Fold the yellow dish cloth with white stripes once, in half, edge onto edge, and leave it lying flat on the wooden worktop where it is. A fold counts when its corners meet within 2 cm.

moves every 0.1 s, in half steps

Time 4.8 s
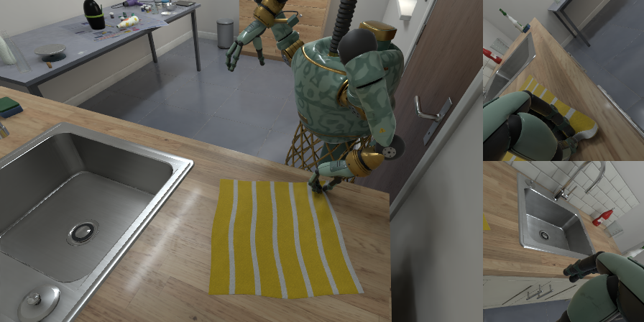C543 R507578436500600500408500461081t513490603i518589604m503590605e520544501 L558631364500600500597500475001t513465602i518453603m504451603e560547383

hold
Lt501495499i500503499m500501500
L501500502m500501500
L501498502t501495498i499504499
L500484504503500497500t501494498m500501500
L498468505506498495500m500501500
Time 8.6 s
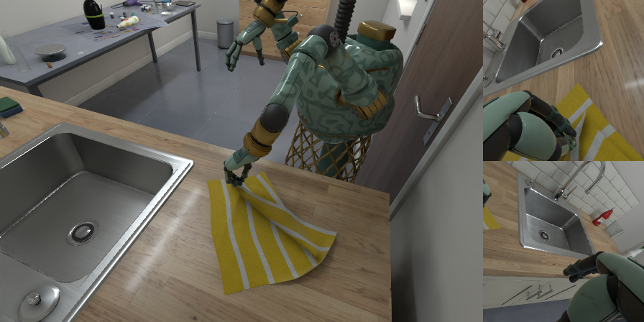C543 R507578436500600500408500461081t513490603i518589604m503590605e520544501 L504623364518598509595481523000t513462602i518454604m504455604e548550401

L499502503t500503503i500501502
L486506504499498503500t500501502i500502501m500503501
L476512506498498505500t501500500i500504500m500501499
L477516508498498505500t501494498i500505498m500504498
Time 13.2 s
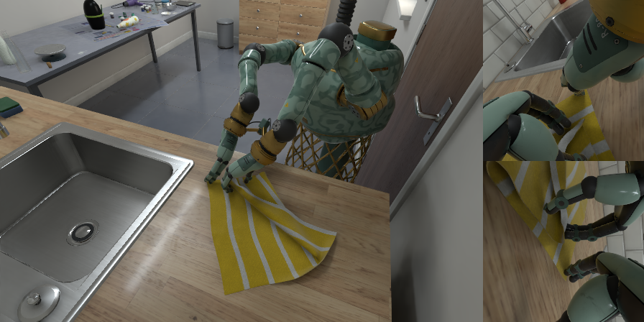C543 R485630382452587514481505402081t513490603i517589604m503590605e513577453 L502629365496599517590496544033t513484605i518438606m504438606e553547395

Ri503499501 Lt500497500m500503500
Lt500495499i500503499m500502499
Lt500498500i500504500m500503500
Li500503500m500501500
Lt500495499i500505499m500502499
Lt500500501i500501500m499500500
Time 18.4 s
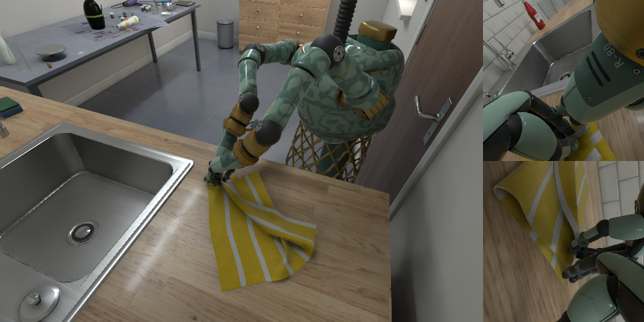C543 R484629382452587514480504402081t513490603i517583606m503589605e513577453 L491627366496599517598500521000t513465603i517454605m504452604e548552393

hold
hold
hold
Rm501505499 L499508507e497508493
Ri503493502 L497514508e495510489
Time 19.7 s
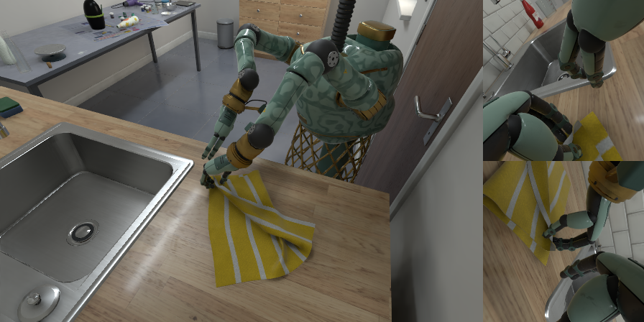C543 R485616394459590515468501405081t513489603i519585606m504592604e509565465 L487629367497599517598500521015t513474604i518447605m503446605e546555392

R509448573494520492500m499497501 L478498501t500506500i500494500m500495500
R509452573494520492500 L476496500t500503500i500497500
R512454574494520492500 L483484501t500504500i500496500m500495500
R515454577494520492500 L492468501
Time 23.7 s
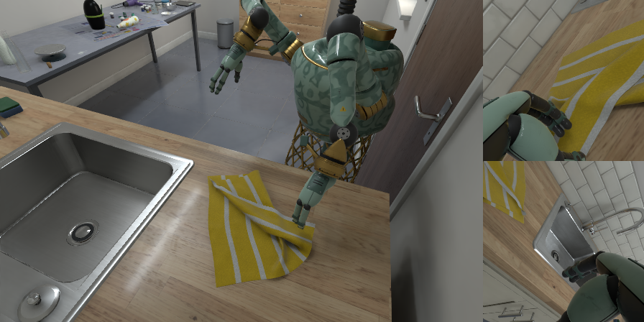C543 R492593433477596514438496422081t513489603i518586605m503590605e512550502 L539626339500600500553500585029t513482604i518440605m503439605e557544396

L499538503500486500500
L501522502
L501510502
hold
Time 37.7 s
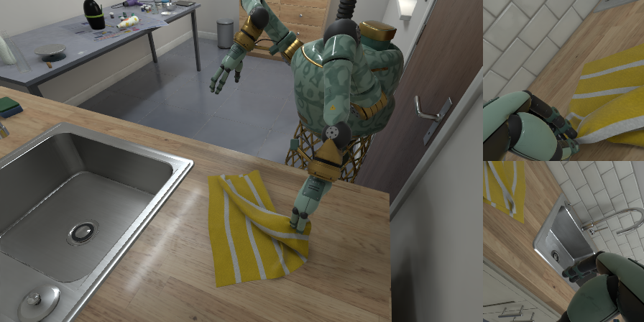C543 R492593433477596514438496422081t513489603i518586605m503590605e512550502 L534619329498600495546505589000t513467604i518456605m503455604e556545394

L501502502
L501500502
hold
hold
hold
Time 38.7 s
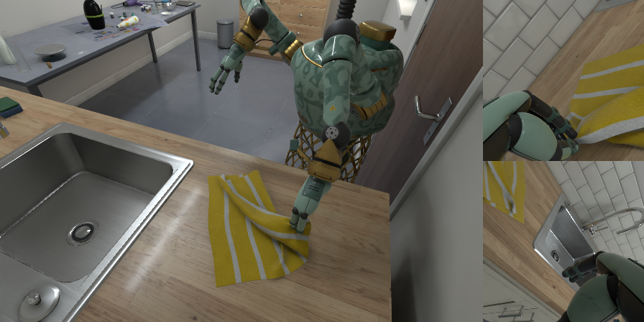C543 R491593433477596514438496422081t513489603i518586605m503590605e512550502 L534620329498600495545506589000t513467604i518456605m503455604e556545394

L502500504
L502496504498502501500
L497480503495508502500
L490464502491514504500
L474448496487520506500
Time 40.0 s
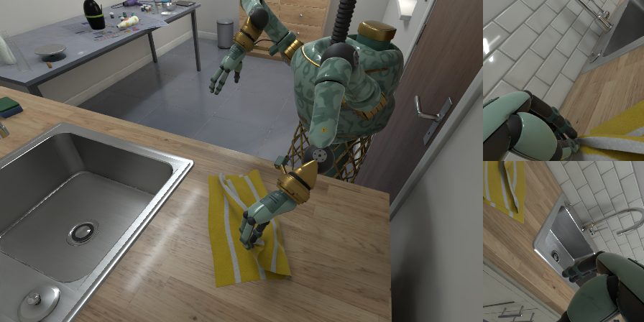C543 R491593433477596514438496422081t513489603i518586605m503590605e512550502 L507616315476593473577535553000t513467604i518455605m503456604e552555381

L469546490485520507500
L480540496492512506500
L490530498495506504500
L496514502
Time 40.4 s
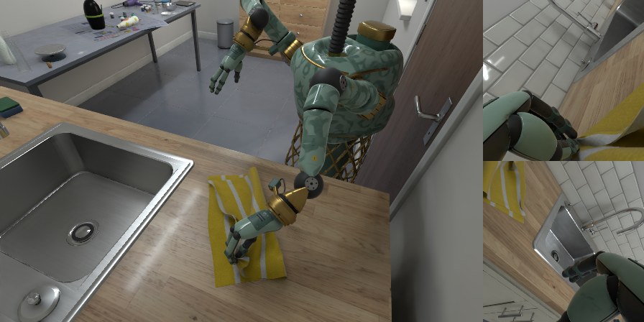C543 R491593433477596514438496422081t513489603i518586605m503590605e512550502 L501624312470590469581542542000t513467604i518455605m503456604e548564377

L500504504
hold
hold
hold
hold
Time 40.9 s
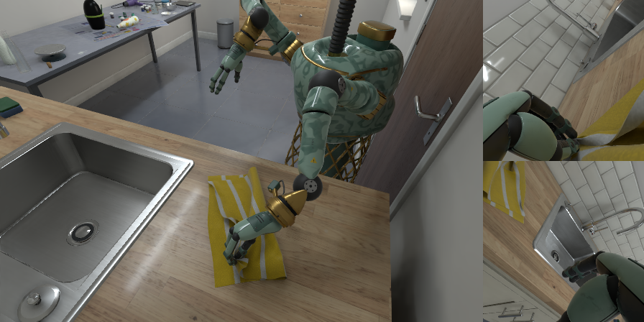C543 R492593433477596514438496422081t513489603i518586605m503590605e512550502 L501625313470590469581542541000t513467604i518455605m503456604e548564376

L504508500
L505518498
L504518498
L503514501
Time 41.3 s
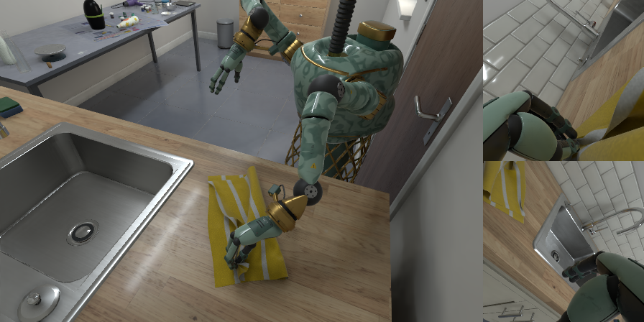C543 R492593433477596514438496422081t513489603i518586605m503590605e512550502 L501628312470590469581542541000t513467604i518455605m503456604e548566375

L502506504t501493497i499505498m500499500
Lt500500499i500498500m500496501
L497494503t500508501i500491501m500491502
L493486499t500506501i500493500m500494501
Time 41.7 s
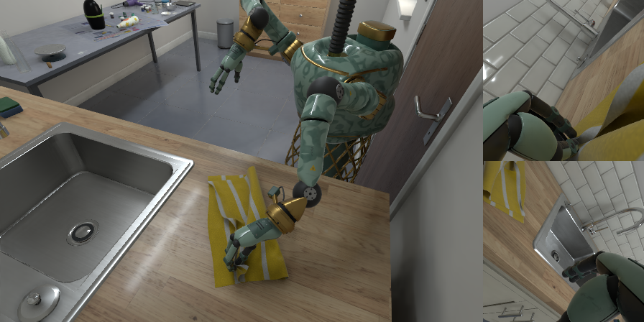C543 R492593433477596514438496422081t513489603i518586605m503590605e512550502 L501629311470590469581542541003t513468603i518453605m503452605e548567375

L495476498t500509501i500491500m500493500
L500468500i500495500m500496500
L504462500501498497500i500497500
L511464500506496495500
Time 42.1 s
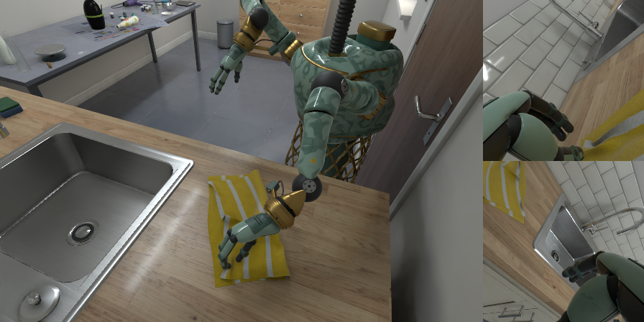C543 R491593433477596514438496422081t513489603i518586605m503590605e512550502 L500622310471590469581541542018t513476604i518445605m503445605e550563375

L516468493513490490500
L524474485518486485500
L528482480518484485500
L526488484517486488500
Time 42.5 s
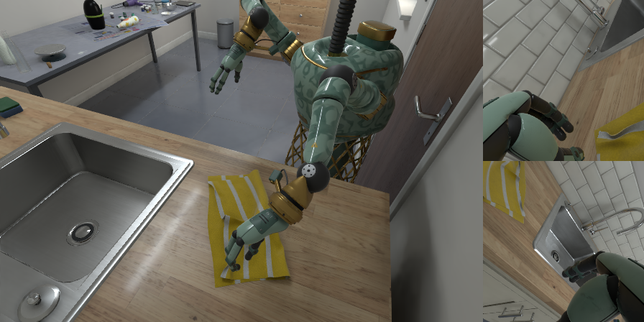C543 R492593433477596514438496422081t513489603i518586605m503590605e512550502 L505617307482596478580527554019t513477604i518445605m503445605e552561374

L520494491513490490500
L515498495508492494500
L509498500
hold
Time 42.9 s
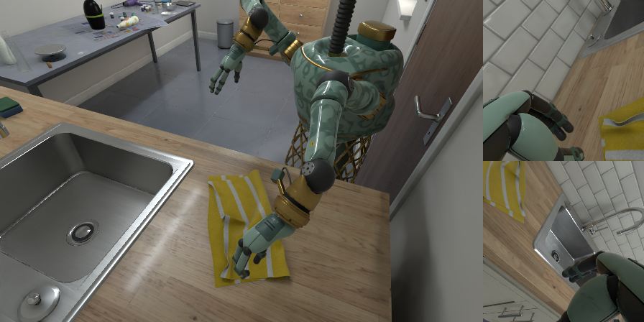C543 R491593433477596514438496422081t513489603i518586605m503590605e512550502 L508616305487598484578520560019t513477604i518445605m503445605e551563374

L502498505500500500500
L502500504
hold
hold
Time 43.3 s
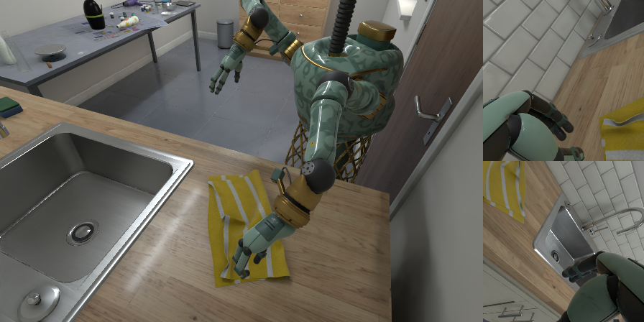C543 R492593433477596514438496422081t513489603i518586605m503590605e512550502 L508616305488598484578519560019t513477604i518445605m503445605e551563374

R497510479501494502500 L499504512496502502500t500496500i500503500m500504500
R495522454504488505500 L496510520495504502500t500497500i500501500m500501500
R492532429506482508500 L492516526494506505500t500493498i500504499m500502499
R493540411506478508500 L491520528492508506500t500496500i500504500m500505500
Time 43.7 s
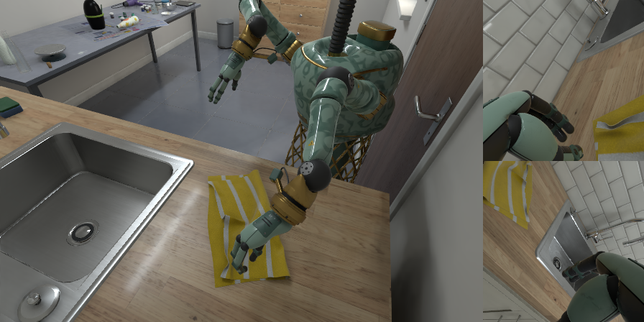C543 R490597423473595515445497417081t513489603i518586605m503589605e510551492 L506618308485597481579523557014t513473604i518447605m503447605e552561375

R494544404507476510500 L491524528490510507500m500505500
R496546405507474510500 L491528528490510507500
R499548406507474510500 L496530524492510506500m500501500
R500550408505474511500 L496532520492508506500t500496499i500503499m500502499
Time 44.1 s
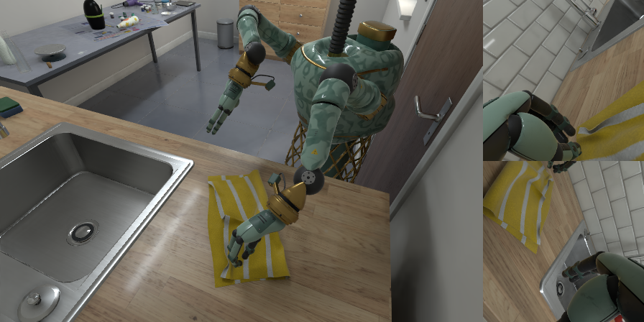C543 R488607401464592516461500408081t513489603i518586605m503589605e510558472 L504624312479595476581531550007t513471604i518450605m503452605e552560375

R501554411504474509500 L491526504t500498500i500502500m500501500
R503558415504476509500 L485516491498502501500t500497499i500502499
R504558428504478509500 L482510484t500493498i500504499m500502499
R505554447504480509500 L481506482t499500500i499500500m500501500
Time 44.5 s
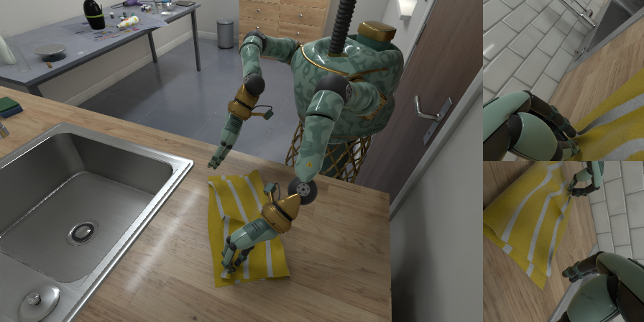C543 R488620382455589513478503402081t513489603i518586605m503589605e515571454 L500629310477594474582533547001t513467603i518453604m503453605e551565373

R504546470503486507500 L482502484t500496499i500502499m500501499
R504538489500490504500 L483500488t501493497i500504498m500502499
R503528501499494503500 L489500494t500501500i500499500m500499500
R502518505 L494502501t500498499i500501500m500501500
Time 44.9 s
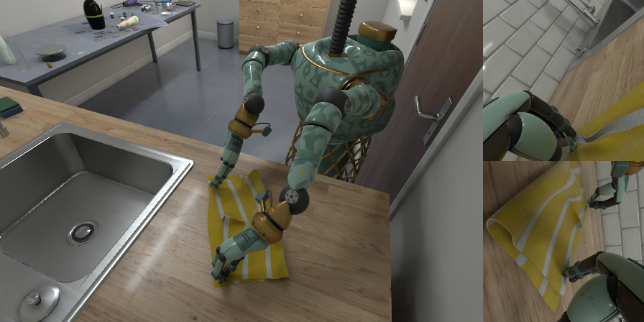C543 R488628376451587511486504401081t513489603i518586605m503589605e517578450 L496629306477594474582533547000t513464602i518455604m503454604e550571370

R504510509 Lt501494498i499504499m500502500
R503504512 Lt501492497i500506498m500503499
R501502517i501504499
R500500520 Lt500506502i500497501m500497501
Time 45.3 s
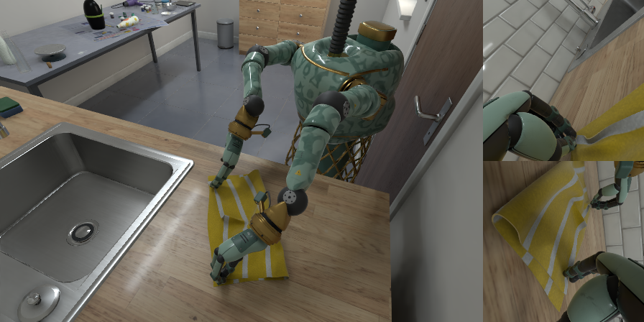C543 R488629378451587510486504401081t513489603i517587605m503589605e515578451 L495630306477594474582533547000t513462602i518455604m503456604e550572369

R499500522i501503499 Lt500507503
R498500525i501502499
R499500522 L505500506i500499501
R501500517
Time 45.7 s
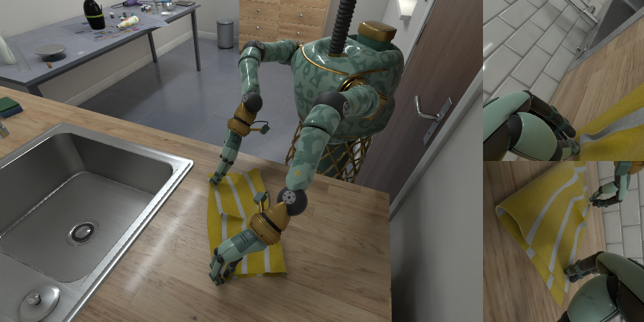C543 R488629382451587510486504401081t513489603i518590604m503589605e513575454 L495630306477594474582533547003t513468604i517452605m503453605e550572369

Ri500501500
hold
hold
hold
R502500505 Lt500501500
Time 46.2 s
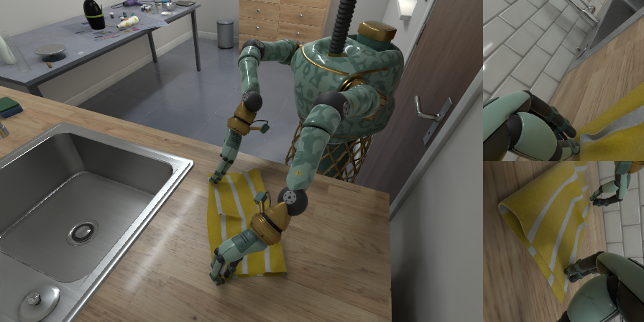C543 R488629382451587511486504401081t513489603i518590604m503589605e513575455 L495630306477594474582533547003t513468604i518452605m503453605e550572369

hold
Ri501499500 L504500509
Lt500502500
hold
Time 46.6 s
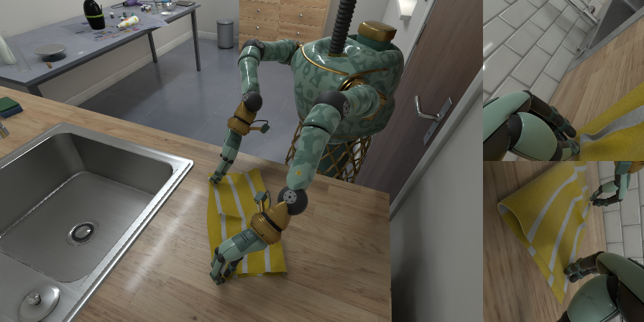C543 R488629382451587511486504401081t513489603i518590604m503589605e513575455 L495630306477594474582533547003t513469604i518452605m503453605e550571370

hold
R502504505i500499501 L505484506
R502506505 L508470512
L516470530t500500501
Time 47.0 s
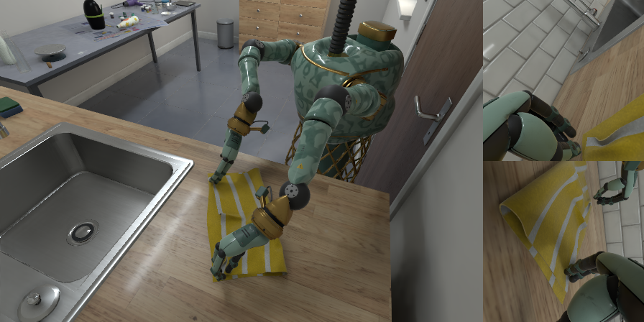C543 R488630382451587510486504401081t513489603i517590604m503589605e513575455 L496626307477594474582533547005t513470604i518452605m503453605e551569371

L523482545t500499500
Ri501498501 L516502541
L505518531
L493526514
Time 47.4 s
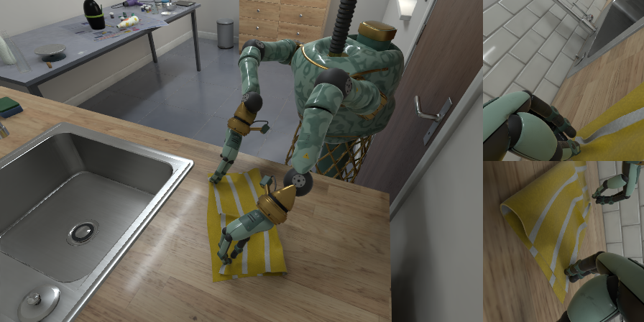C543 R488630382451587510486504401081t513489603i517590604m503589605e513575454 L498627314477594474582534547004t513469604i518452605m503453605e550563375

L489524500
Ri502497501 L493516499
L498508501
L499504498
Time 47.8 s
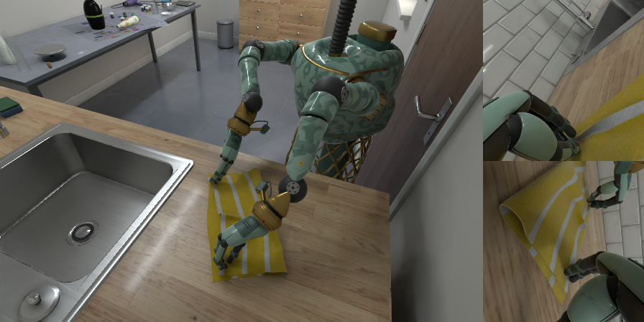C543 R488630382451587510486503401081t513489603i517590604m503589605e513575454 L496630313477594474582533547004t513469604i518452605m503453605e549566374

L500502496
L499500494
L500500489
L500500489
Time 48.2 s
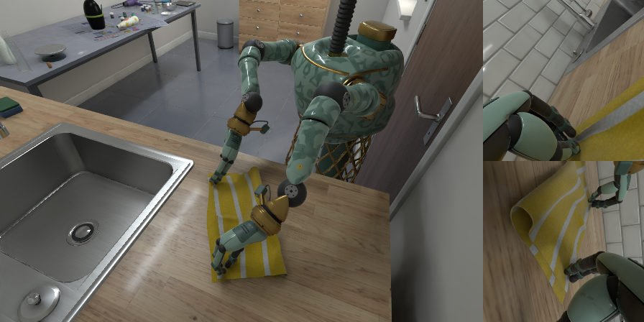C543 R488630382451587510486503401081t513489603i518590604m503589605e513575454 L496630310477594474582533547003t513469604i518452605m503453605e550568372

Ri502496501 L501502493
L501504497t499501501
L501504502
R501502506 L502506504
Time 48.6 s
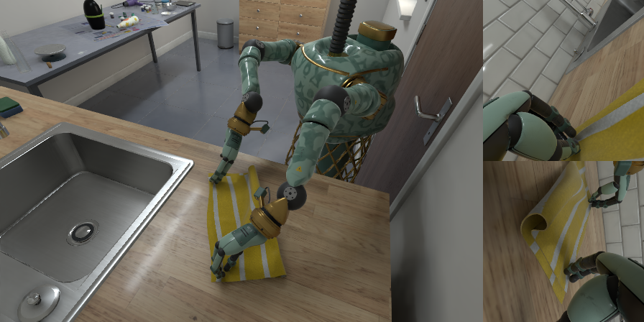C543 R488630382451587510486503401081t513489603i518590604m503589605e513575454 L495630309477594474582533547002t513468605i518452605m503453605e550570371

R501500506
R501500506i501494502
R500500509i501494502 Lt499503501
R499500512i500493502
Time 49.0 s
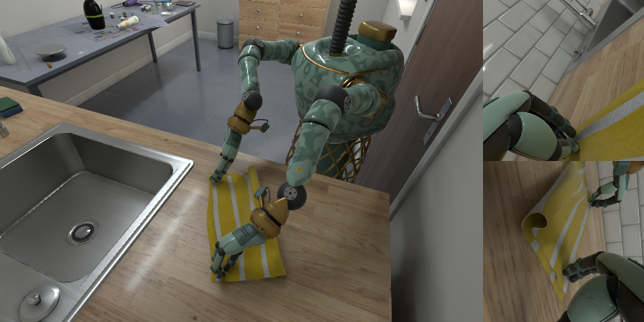C543 R488629383451587510486504401081t513489603i519587605m503589605e512575455 L495630309477594474582534547002t513467605i518452605m503453605e550570370

R500502513i500493502 Lt499504501
Ri499493501 Lt499504500
Lt499505500
Ri500492502
R500502504 L503504503t499505501
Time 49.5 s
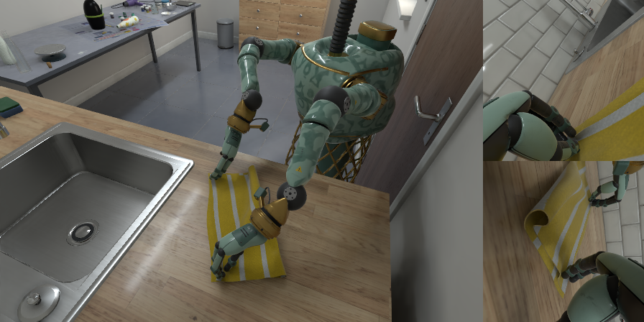C543 R488629384451587510486504401081t513489603i518583606m503589605e512574456 L495630309477594474582533547003t513468604i518452605m503453605e550570370

Ri500494502
R500502504i500494501
R500496504 L502498504t498506502
R500490504 L502492504t498508502i500498500m500498501
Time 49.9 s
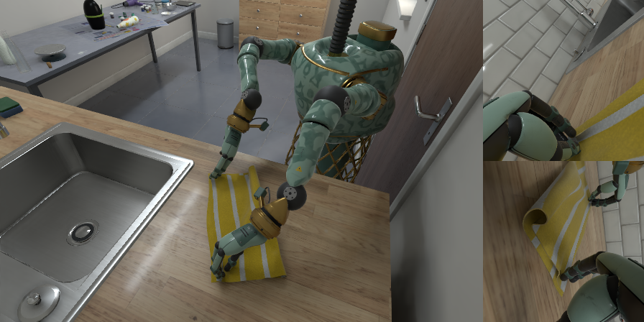C543 R487629384451587510486504401081t513489603i517578607m503589605e511574456 L495630309477594474582533547005t513470605i518452605m503453605e550570371

R502478504i500498500 L504480505
R503466507i500508499 L505466506t499508500i500496500m500495500
R502458519497506499500i500511498 L508454512t500507499i500492500m500492500
R500454533496510495500i500510498 L508446518500502500500t501499499i500497500m500497500
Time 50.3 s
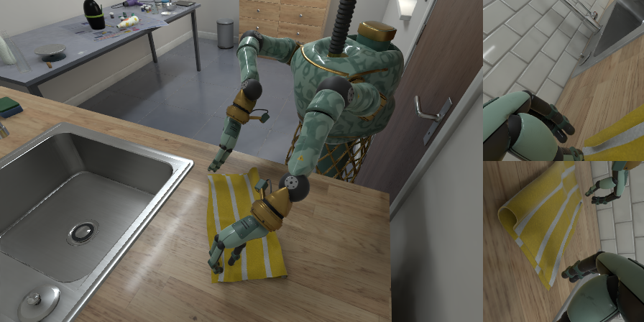C543 R487621386452587511483503401081t513489603i518586605m503589605e511570458 L496622309477594474582533547019t511478605i518447605m503447605e551565372

R499446551495516494500 L511434530503510497500t501505499i500491500m500491500
R500440564492520493500i500502499 L516424541505520491500
R504440573491522491500 L525424550507528486500
R508444575493522490500 L527430556510532482500
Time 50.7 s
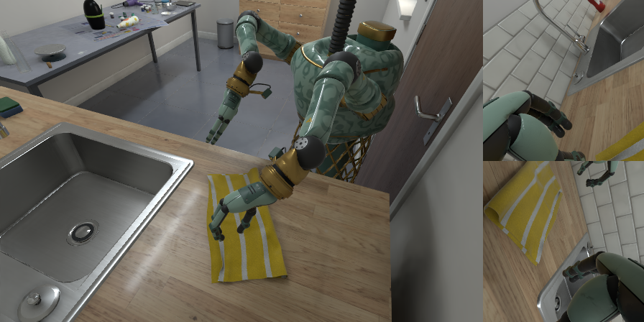C543 R487608400460591512469499405081t513489603i517586605m503589605e509560470 L499605318480596482591525533029t512482604i518440605m503440605e554555378

R508452567494520492500 L530434561511532482500
R509462558495516494500 L531438563510532482500
R507474545498512495500 L530442566510534482500
R504482533498510496500 L531446567510534482500
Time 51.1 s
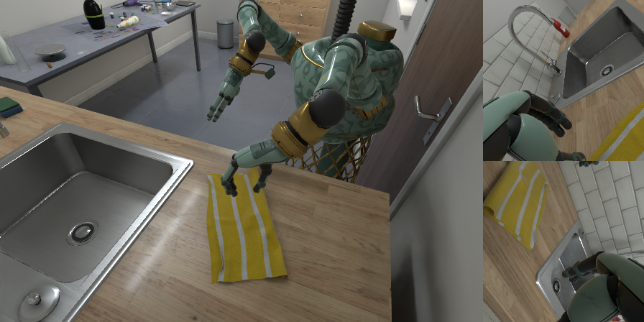C543 R489600411465593513459497409081t513489603i517585605m503589605e510553482 L506591332490599493599510511030t512482604i518439605m503439605e557549384

R504490518 L528452562510530482500
L522460554509524485500
L516472541507520490500
L512482532504514494500
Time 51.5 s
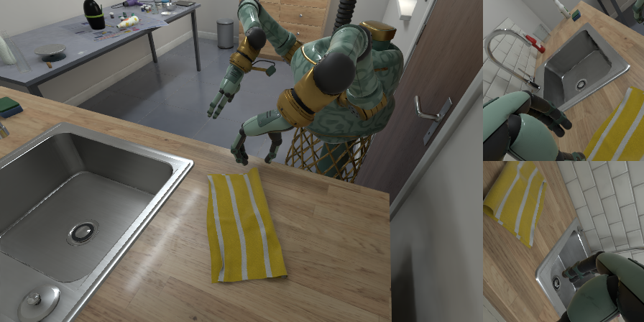C543 R489599412466593513457497410081t513489603i517585605m503589605e510553484 L510584342499600499600501495030t512482604i518439605m503439605e559546386

L506490519503508497500
hold
hold
hold
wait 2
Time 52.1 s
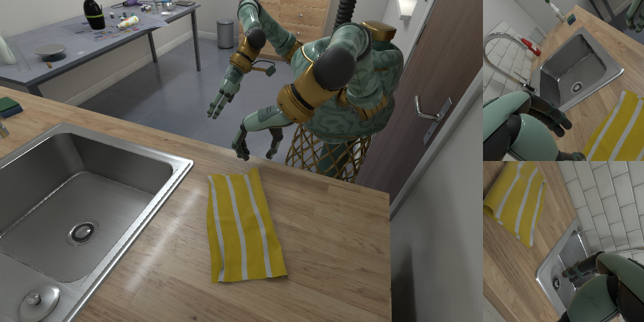C543 R489599412466593513457497410081t513489603i517585605m503589605e510553483 L511583343500600500600500492030t512482604i518439605m503439605e560546386

L500500504
hold
L502500504
hold
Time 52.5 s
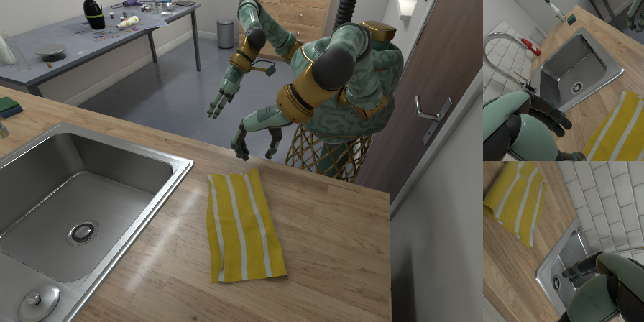C543 R489599412466593513457497410081t513489603i517585605m503589605e510553484 L510583343500600500600500492030t512482604i518439605m503439605e559546386

hold
hold
hold
hold
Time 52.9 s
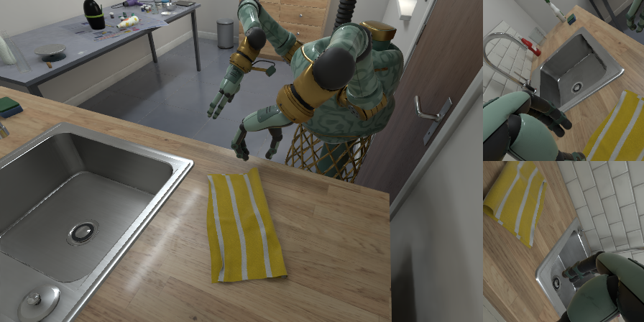C543 R489599412466593513457497410081t513489603i517585605m503589605e510553484 L510583343500600500600500492030t512482604i518439605m503439605e559546386

hold
hold
hold
hold
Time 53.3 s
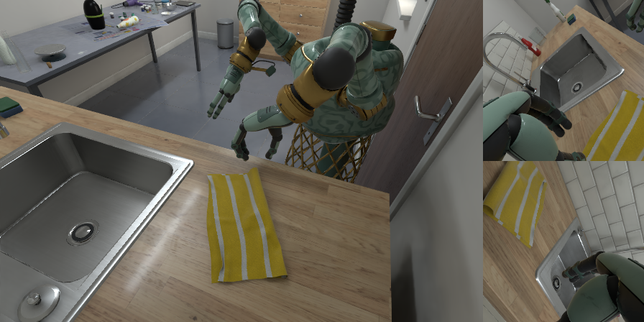C543 R489599412466593513457497410081t513489603i517585605m503589605e510553484 L510583343500600500600500492030t512482604i518439605m503439605e559546386

done
